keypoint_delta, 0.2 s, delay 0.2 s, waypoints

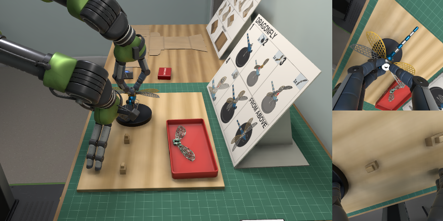R -145 527 648, 0 100 1, -29 1 -96, 126, tips 0 -103 126, 12 102 129, -12 101 129. L -98 430 788, 0 100 0, 86 0 51, 6, tips 0 11 144, 12 -13 146, -12 -11 146. Base. Camera 544, 0 54 84, 100 0 0

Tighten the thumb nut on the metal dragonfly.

R500504503497507491497495491t500507505i500500500m500500499 L500500501495500498505500504t500499500i500501500m500500501 B500500500
